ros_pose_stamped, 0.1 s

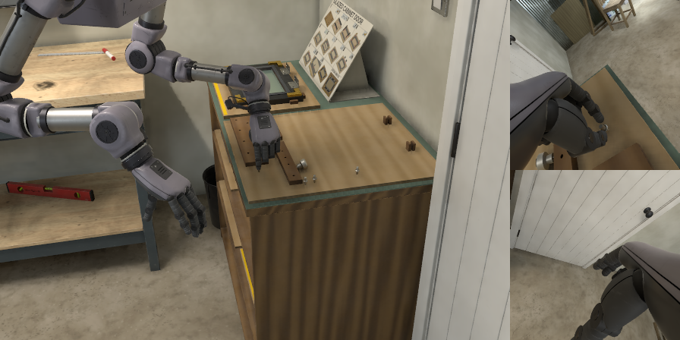R 257 -318 173, -1 -10 -100, 100 5 -2, 96, tips 15 -12 123, 26 105 124, 5 106 125, -16 106 122, -40 102 103. L 268 169 39, 0 0 -100, -49 87 0, 3, tips 15 -33 124, 22 -59 125, 5 -44 73, -11 -40 65, -27 -38 59. Base. Camera 752 -1152 843, -31 81 -51, 94 33 -4
right_pose: {position: {x: 0.2565, y: -0.3177, z: 0.1732}, orientation: {x: 0.689, y: 0.723, z: -0.039, w: 0.029}}
right_gripper: {position: 0.0960}
right_thumb: {thumb_x: 0.0150, thumb_y: -0.0120, thumb_z: 0.1231}
right_index: {index_x: 0.0259, index_y: 0.1054, index_z: 0.1244}
right_middle: {middle_x: 0.0050, middle_y: 0.1062, middle_z: 0.1253}
right_ring: {ring_x: -0.0161, ring_y: 0.1062, ring_z: 0.1217}
right_little: {little_x: -0.0397, little_y: 0.1020, little_z: 0.1032}
left_pose: {position: {x: 0.2676, y: 0.1687, z: 0.0394}, orientation: {x: -0.255, y: 0.967, z: -0.001, w: 0.001}}
left_gripper: {position: 0.0030}
left_thumb: {thumb_x: 0.0152, thumb_y: -0.0335, thumb_z: 0.1240}
left_index: {index_x: 0.0215, index_y: -0.0594, index_z: 0.1252}
left_middle: {middle_x: 0.0050, middle_y: -0.0435, middle_z: 0.0731}
left_ring: {ring_x: -0.0113, ring_y: -0.0400, ring_z: 0.0652}
left_little: {little_x: -0.0271, little_y: -0.0376, little_z: 0.0587}
base: {forward: 0.0000, left: 0.0000, turn_left: 0.000}

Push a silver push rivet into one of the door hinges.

right_pose: {position: {x: 0.2567, y: -0.3178, z: 0.1733}, orientation: {x: 0.689, y: 0.723, z: -0.039, w: 0.030}}
right_thumb: {thumb_x: 0.0150, thumb_y: -0.0119, thumb_z: 0.1231}
left_pose: {position: {x: 0.2677, y: 0.1679, z: 0.0375}, orientation: {x: -0.256, y: 0.967, z: -0.001, w: 0.002}}
left_gripper: {position: 0.0036}
left_thumb: {thumb_x: 0.0152, thumb_y: -0.0327, thumb_z: 0.1240}
left_index: {index_x: 0.0215, index_y: -0.0597, index_z: 0.1257}
left_middle: {middle_x: 0.0050, middle_y: -0.0435, middle_z: 0.0733}
left_ring: {ring_x: -0.0113, ring_y: -0.0400, ring_z: 0.0662}
left_little: {little_x: -0.0271, little_y: -0.0376, little_z: 0.0597}
base: {forward: 0.0000, left: 0.0000, turn_left: -0.001}
